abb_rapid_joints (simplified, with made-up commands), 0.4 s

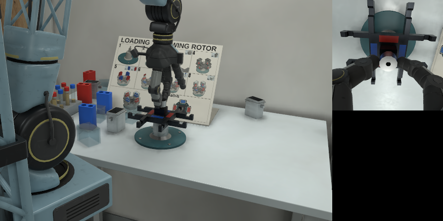R joints -1 7 8 124 -2 49 -11, 533 67 138, 0 0 -100, 93 36 0, 29, tips 0 -26 176, 30 124 157, 0 26 178, -30 124 157. Torso joints 355. Base. Camera -278 -663 514, 70 61 -36, 67 -74 3
MoveAbsJ [-0.8,6.9,7.8,124.3,-1.5,48.8,-11.4], v10, fine, tool0;
g_MoveTo 28.9;
Set_thumb [0.0,-26.0,175.7];
Set_index [30.3,124.4,157.3];
Set_middle [0.0,26.2,178.3];
Set_ring [-30.3,124.4,157.3];
Set_torso [355.2];
Set_base [0.0,0.0,0.0];

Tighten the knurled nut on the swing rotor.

g_MoveTo 11.7;
Set_thumb [0.0,-21.3,173.8];
Set_index [30.3,114.8,164.9];
Set_middle [0.0,14.5,175.1];
Set_ring [-30.3,114.8,164.9];
